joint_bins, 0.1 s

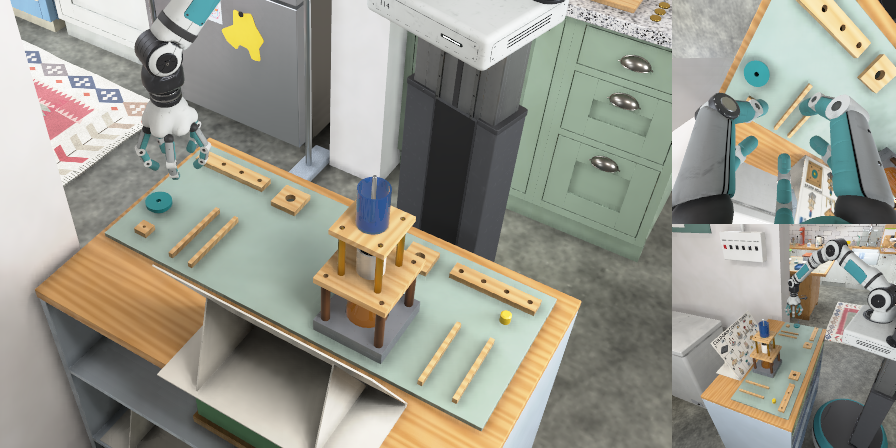R joints 13 54 81 0 46 -99, 668 -136 189, -1 1 -100, 8 100 1, 70, tips 0 -43 147, 40 -13 147, 25 35 147, -25 35 147, -41 -14 146. Torso joints 933. Base. Camera 1360 1018 1333, -50 -50 -71, -72 69 2

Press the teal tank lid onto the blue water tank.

132 137 120 128 128 124 113 128 128 128 128 128 128 128 128 128 128 128 128 128 128 128 128 128 128 128
